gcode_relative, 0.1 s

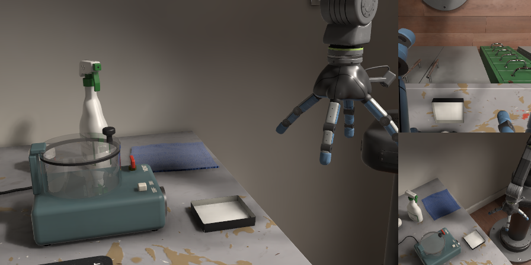R 147 363 873, 0 0 -100, 0 100 0, 150, tips 0 -86 147, 112 0 131, 0 86 147, -112 0 131. Camera -48 1204 1145, 49 -83 -29, -86 -50 -1

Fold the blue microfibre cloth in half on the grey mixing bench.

G91 G1 X3.3 Y-1.8 Z0.0 A0.0 B0.0 C-0.3 S150.1
M100 (thumb) 0.0 3.3 0.0
M100 (middle) 0.0 -3.0 0.0
